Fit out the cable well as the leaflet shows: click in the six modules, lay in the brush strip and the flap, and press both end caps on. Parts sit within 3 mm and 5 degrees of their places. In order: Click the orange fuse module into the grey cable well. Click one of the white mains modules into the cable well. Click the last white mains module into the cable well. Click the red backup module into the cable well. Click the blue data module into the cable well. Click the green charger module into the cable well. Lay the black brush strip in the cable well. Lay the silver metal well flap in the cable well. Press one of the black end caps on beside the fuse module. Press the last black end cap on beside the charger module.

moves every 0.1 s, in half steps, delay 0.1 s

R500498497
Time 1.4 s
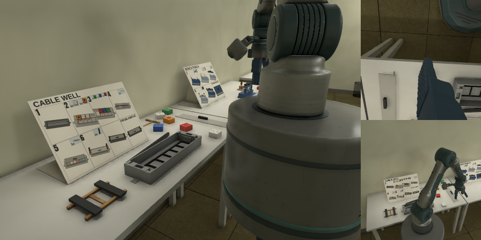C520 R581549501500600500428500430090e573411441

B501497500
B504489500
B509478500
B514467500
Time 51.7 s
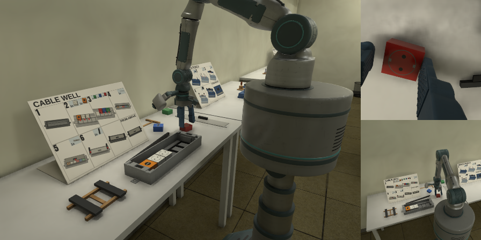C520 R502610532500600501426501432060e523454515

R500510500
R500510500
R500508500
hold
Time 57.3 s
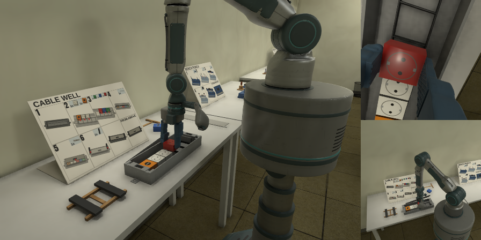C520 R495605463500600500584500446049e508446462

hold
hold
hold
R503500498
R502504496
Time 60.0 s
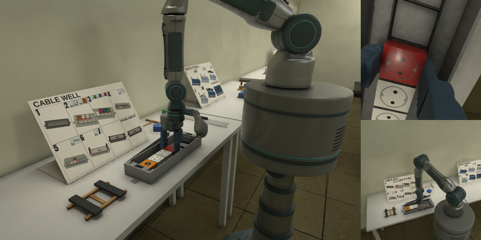C520 R495611462500600500584500446052e505452462

hold
hold
hold
hold
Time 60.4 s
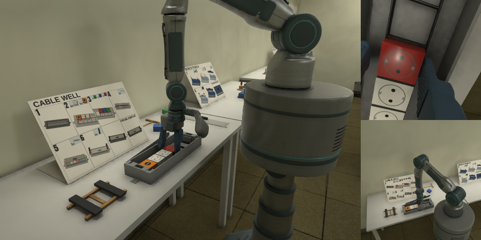C520 R495611462500600500585500447063e505452462

hold
hold
hold
hold
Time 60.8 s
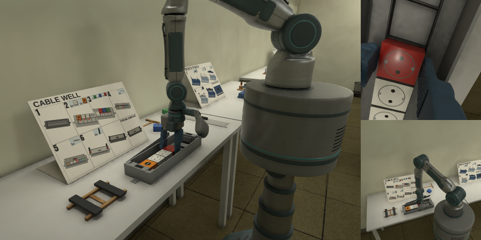C520 R495611462500600500585500447055e505452462

R503490501500500500500
R502480499
R502464499
R500452500
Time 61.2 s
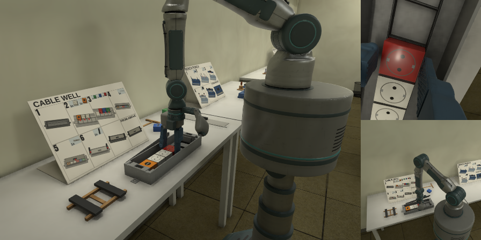C520 R495609462500600500585500447055e506451462

R500442507500498500500
R499442517500496500500
R494454536500492500500
R489468558500488500504
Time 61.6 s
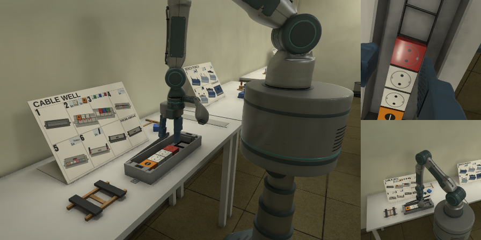C520 R494597465499600500586501449055e513439464

R485484581500484500500
R481494595500480500500
R476500602500478500500
R476500604502476499500
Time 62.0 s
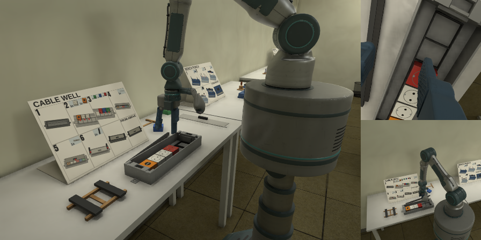C520 R490596483500600499592500461059e515439478

R477500605502476499500
R479500604503478501500
R482502605503478501500
R482504605502478501500
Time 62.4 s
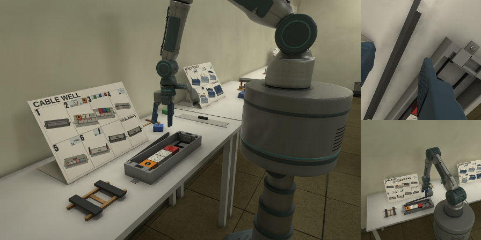C520 R485596505500600499597500477059e517443492

R478504606502478500500
R475500605502478500500
R478502594502480500500
R481506583502482502500
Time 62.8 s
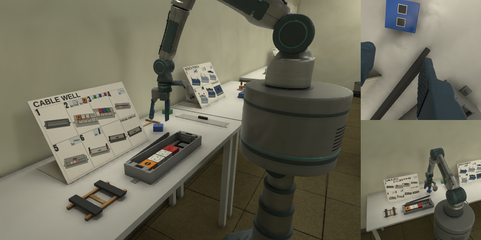C520 R480597526500600499600499492059e519448504

R487516561502486502500
R490524543502492502500
R496528520502496500500
R500526506
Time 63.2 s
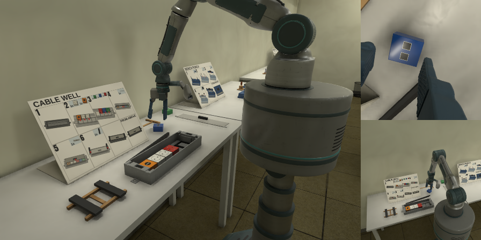C520 R478602536500600500600500500059e518455509

R502518498
R502512498
R502504500
R502500500
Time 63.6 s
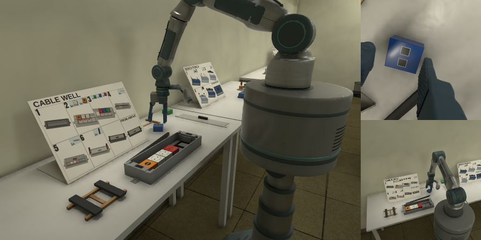C520 R478605536500600500600500500059e517458510

hold
hold
R502506500
R502516500
R502524500
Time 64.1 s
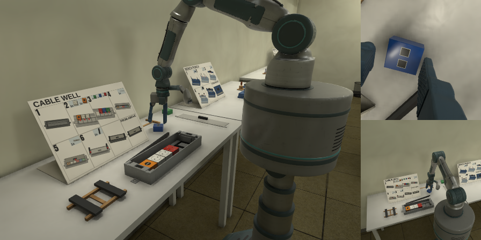C520 R478607536500600500600500500059e517459510

R502524500
R504520498
R504514498
R504508498
